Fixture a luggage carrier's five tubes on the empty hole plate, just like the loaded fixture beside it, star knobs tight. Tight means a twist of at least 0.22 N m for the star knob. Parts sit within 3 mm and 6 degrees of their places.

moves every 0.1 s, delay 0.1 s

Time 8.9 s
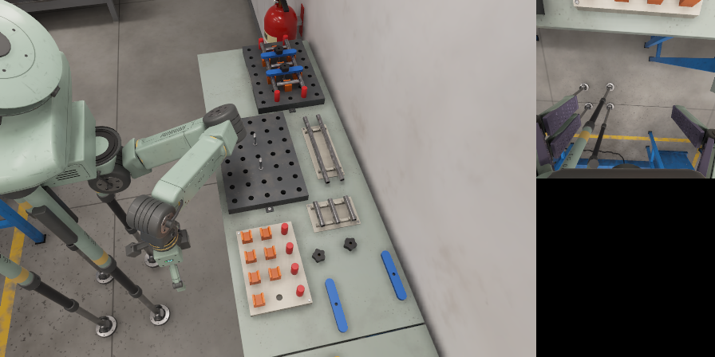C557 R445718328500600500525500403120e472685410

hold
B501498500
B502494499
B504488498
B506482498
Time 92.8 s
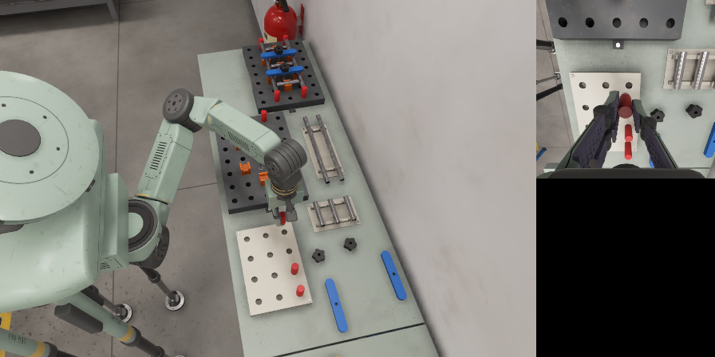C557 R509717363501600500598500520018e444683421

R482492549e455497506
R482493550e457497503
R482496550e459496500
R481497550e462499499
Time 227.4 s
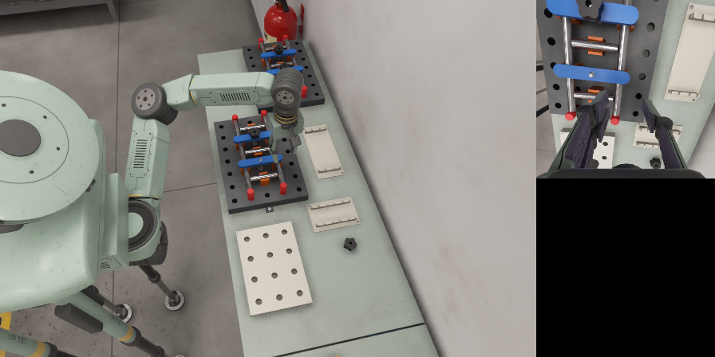C557 R514715409499600500593500536048e428678422

R533508459500470499500e537499492
R533508458499470500500e540505492
R533510459499470500500e542509491
R533511459500470499500e540505488
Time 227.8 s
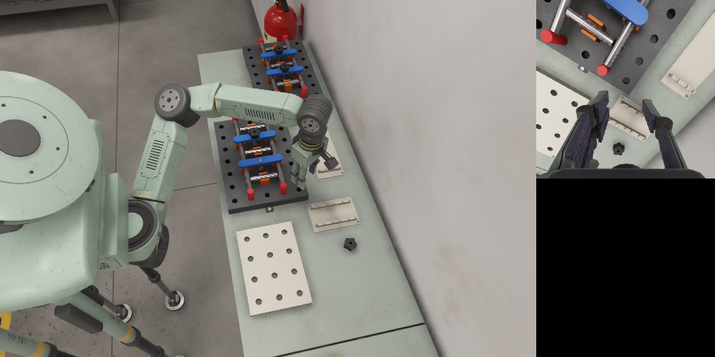C557 R529718390499600500568500574048e445676417

R534512458500470499500e541507485
R532513459500471499500e540509483
R533516458500470499500e539506479
R532518460500470500500
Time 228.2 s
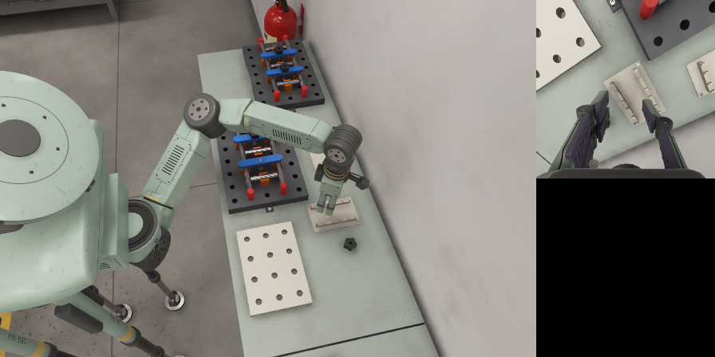C557 R543723372500600500529500596048e463679411

R528518465500473500500
R523518472500478499500
R517519480500484499500
R511519487500491499500
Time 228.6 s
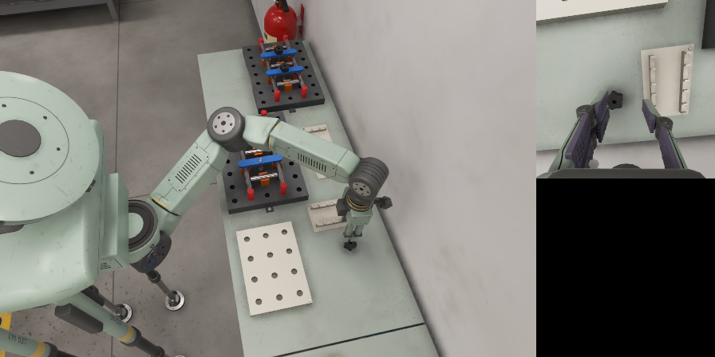C557 R555731356499600500489500599048e478680400

R505516494
R501511499500499499500
R500505500
R500502501
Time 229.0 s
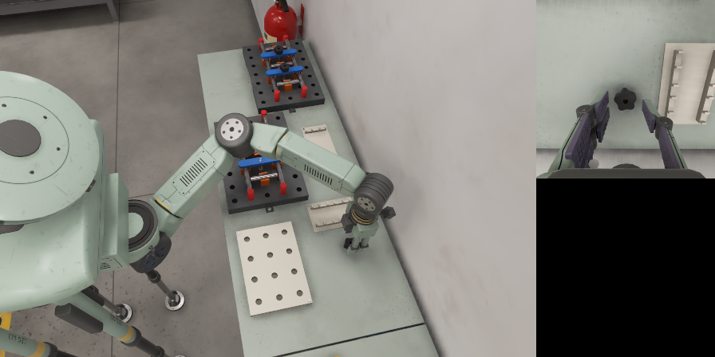C557 R558738352500600500480499598048e481682399

hold
hold
R500505500
R500510500
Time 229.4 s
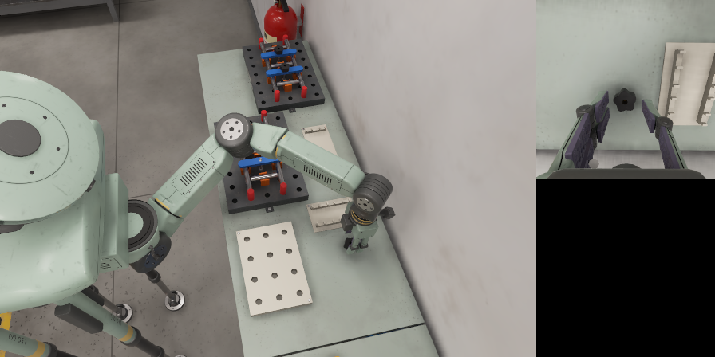C557 R558739353500600500480500598048e481683399

R501512500
R500510500
R500507500
R500504500
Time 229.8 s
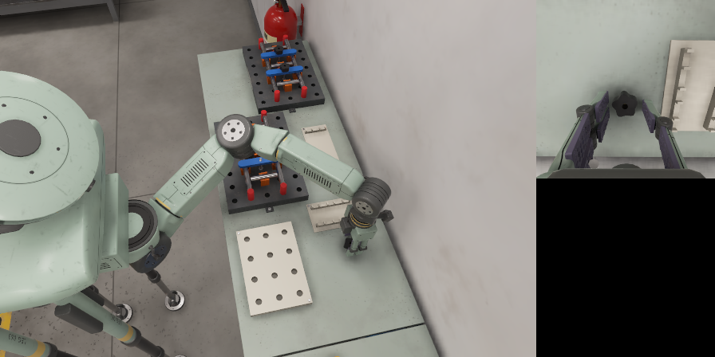C557 R559743353500600500480500598048e481685399

hold
hold
R500500500499500500460
R500500500499500500460
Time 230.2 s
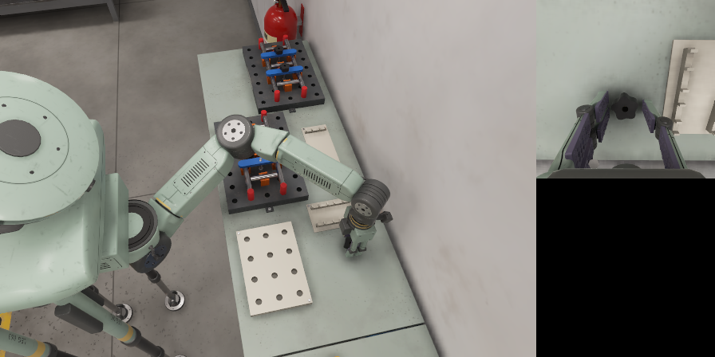C557 R559744352500600500480500598048e481685400

R500500500500500500460
R500500500500500500460
R500500500500500500462
hold
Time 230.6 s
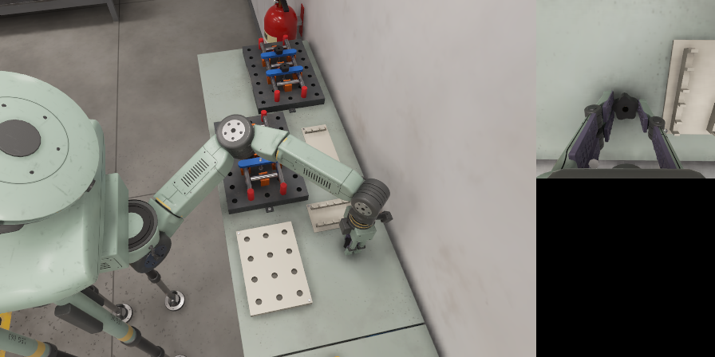C557 R559744352500600500480500598033e481685400

hold
hold
hold
hold
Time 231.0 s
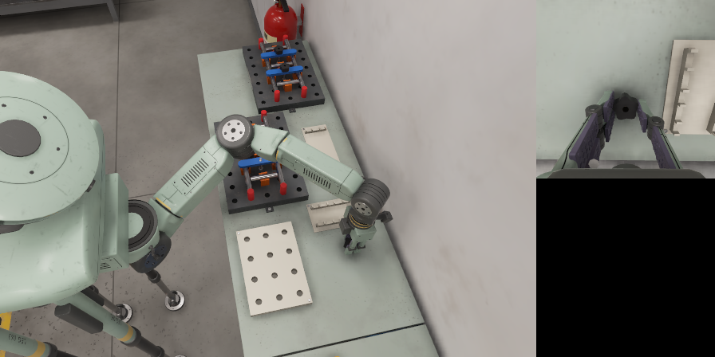C557 R559744352500600500480500598032e481685400

R500493500
R499485502500498500500
R492476508500490500500e492494505
R483470516500480500500e484495513
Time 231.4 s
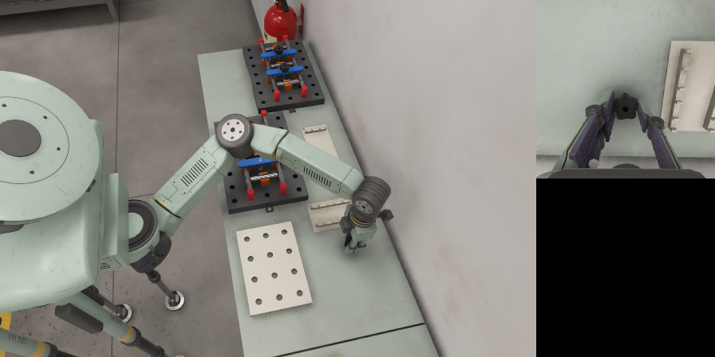C557 R558741353500600500479500598032e481684400

R474471526500470500500e473490519
R467475532500464501500e467494523
R463479536500461501500e461494524
R462483537500461501500e457489521
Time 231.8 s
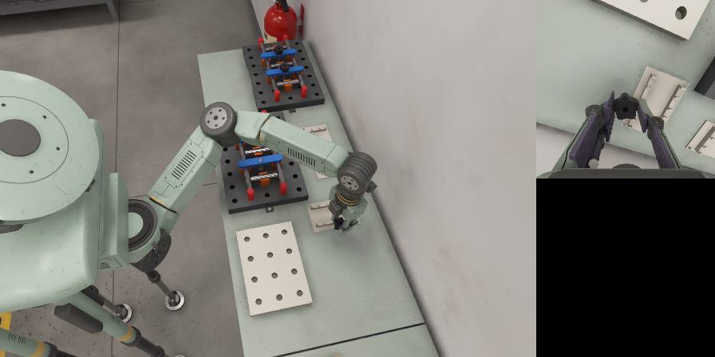C557 R546728365501600500436501577032e465680410

R461485538500461501500e457495521
R460487538499461502500e457500519
R461490538499461502500e454495514
R461490539500460501500e450489509
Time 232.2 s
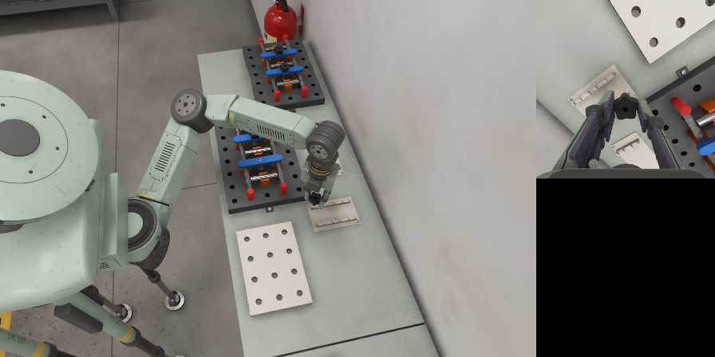C557 R529722382501600500404501527032e445678419

R461491538500461501500e452494508
R461493538500462501500e456504509
R461495538500462501500e457508508
R461497537500462501500e458507504
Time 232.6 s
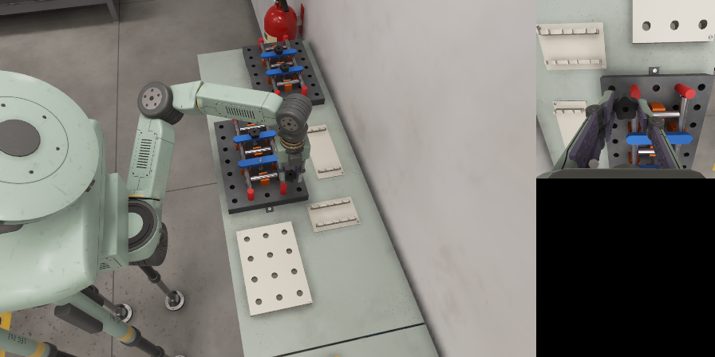C557 R514718396501600500403501476032e429677421

R465499533500466501500e464507502
R472501528500473501500e470504500
R479504522500482501500
R484507516500489501500
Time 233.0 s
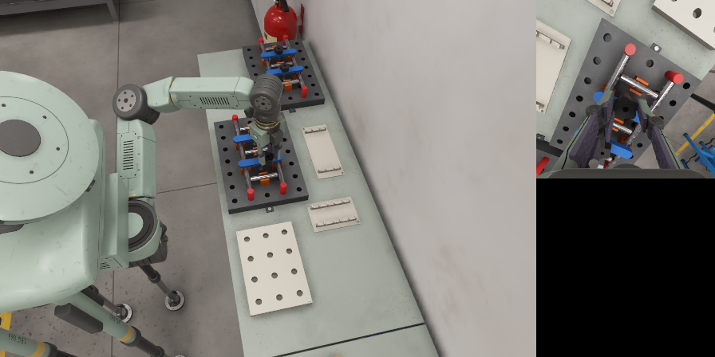C557 R498718412500600500429500429032e410680422

R491509508500495500500
R497510503500498500500e493497497
R499507501
hold
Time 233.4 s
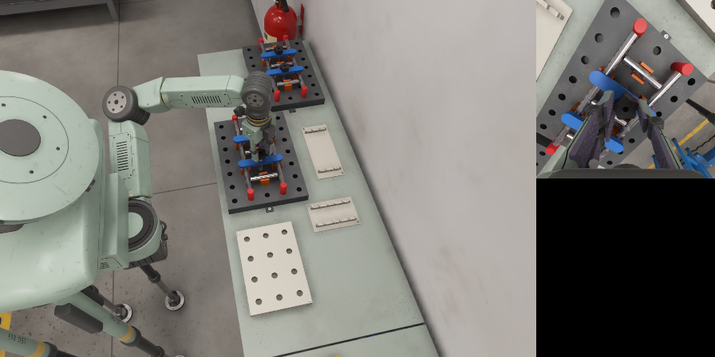C557 R494721415500600500435500424032e406680422

hold
hold
R501500500
R502502500
R502504500
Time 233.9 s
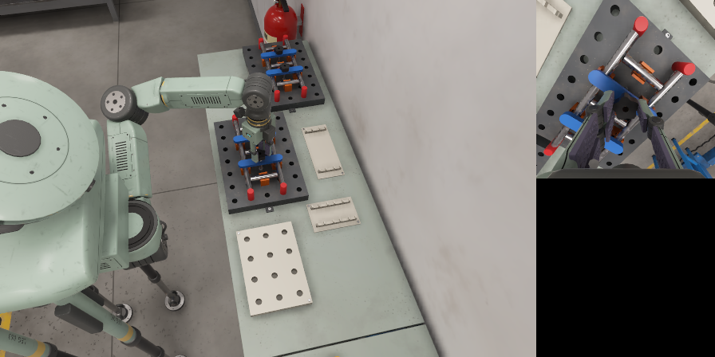C557 R494722415500600500435500424032e406680422

R501505500
R500505500
R499505500
R500499500
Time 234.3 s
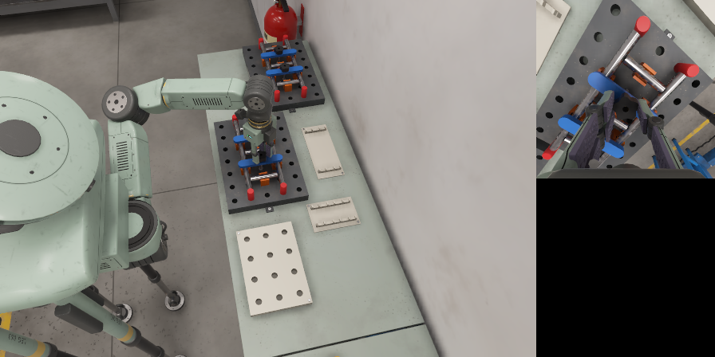C557 R495724415500600500435500424032e406680422

hold
hold
hold
hold
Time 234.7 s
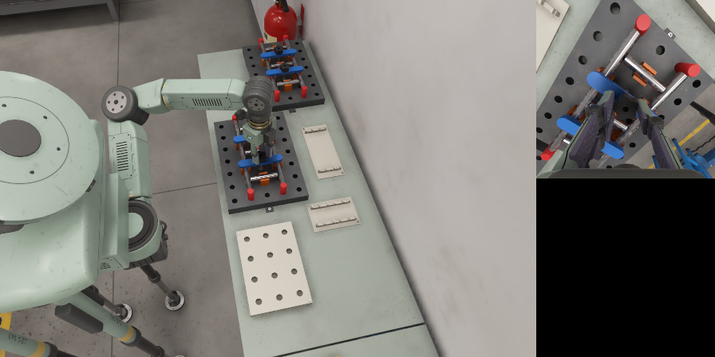C557 R495724415500600500435500424032e406680422

R500500500
R500500500
R500496500
R500493500
hold
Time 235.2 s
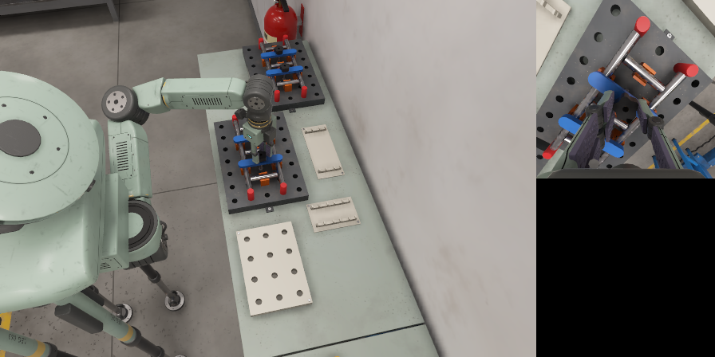C557 R495722415500600500435500424032e406680422

R500501500
hold
hold
hold
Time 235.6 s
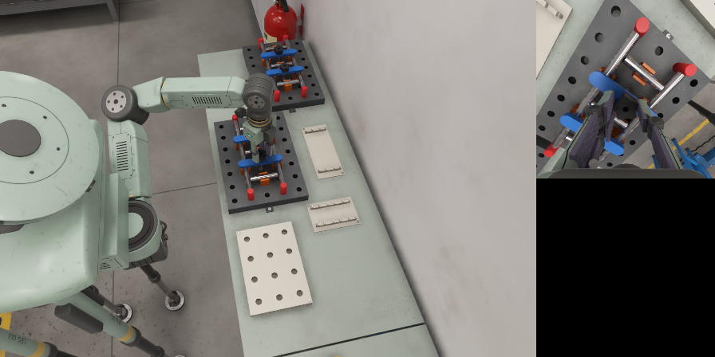C557 R495722415500600500435500424032e406680422

hold
R499501501
R499503501
R500505500
R500505500
R500505500
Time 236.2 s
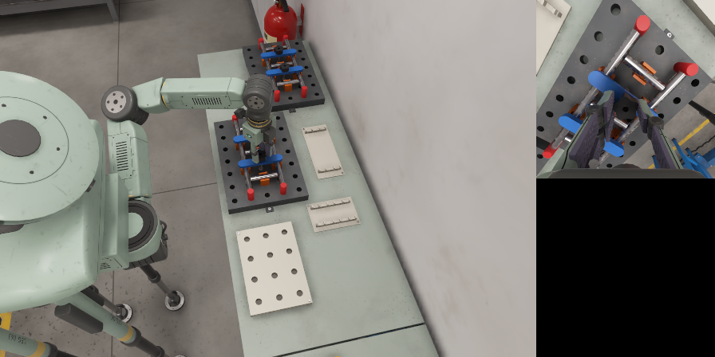C557 R495724415500600500435500424032e406680422

hold
R500500500
hold
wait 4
R500500500500522500500
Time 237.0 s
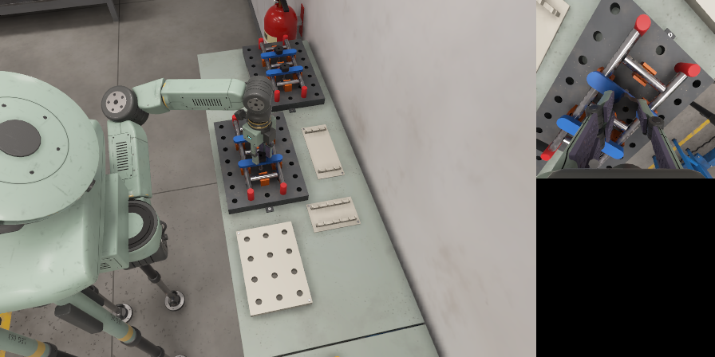C557 R495724415500600500435500424032e406680422

R500500500500544500500
R500500501500551500500
R500500501500552500500e502509504
R500500501500551500500e500505502
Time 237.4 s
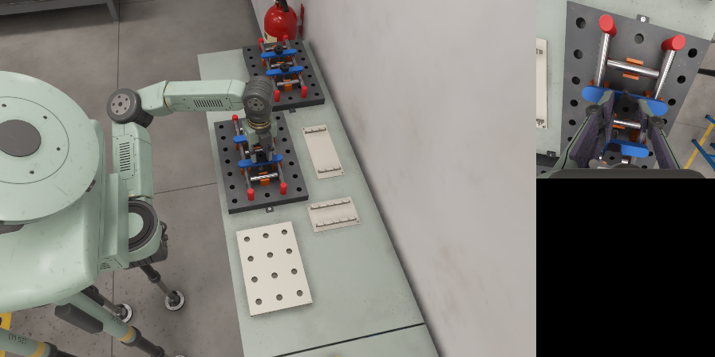C557 R495724415500600500405500468032e408686424

R500500500500552500500e498498499
R500500500500552500500e499501500
R500500501500552499500e498498499
R500500501500552500500
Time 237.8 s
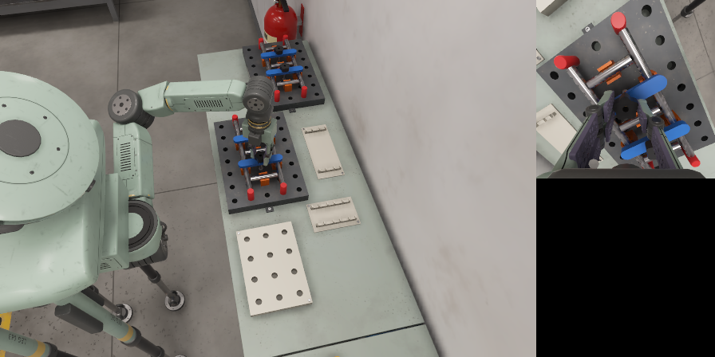C557 R495724415500600500410500544032e408687425

R500500501500551499500e499500500
R500500501500552499500e498501500
R500500501500551499500e498496498
R500500501500551499500
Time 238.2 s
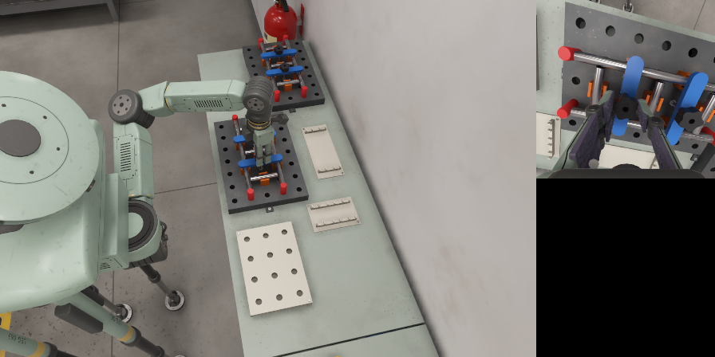C557 R495724415500600500478500597032e408686424

R500500501500552499500e499500500
R500500501500553499500e499500500
R500500501500552499500e498498499
R500500501500551499500e500502500
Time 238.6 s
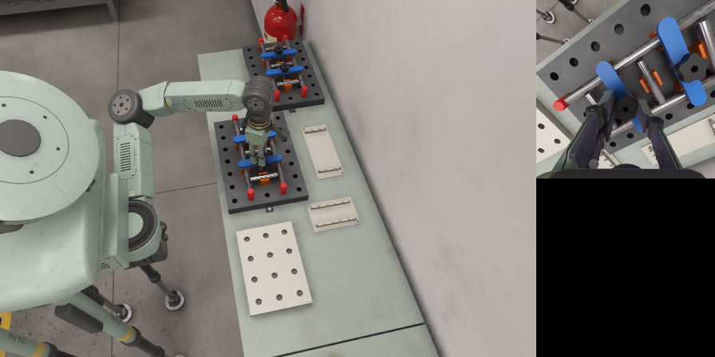C557 R495725415500600500545500589032e408687425

R500500501500552499500e498499499
R500500501500552499500e500502501
R500500501500551499500e500502501
R500500501500552499500e500503501
